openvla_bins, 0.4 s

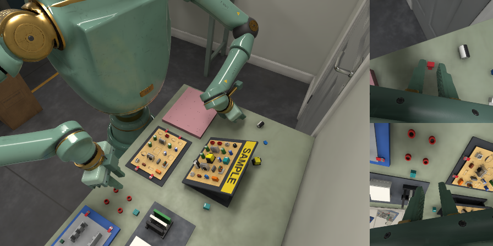R -188 163 712, 33 59 74, 1 -78 62, 26. L 222 -36 991, 61 23 76, 42 72 -56, 21. Base. Camera 1585, 1 -62 -79

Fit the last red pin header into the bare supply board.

128 128 128 128 128 128 60 130 134 135 129 116 112 44 128 128 128
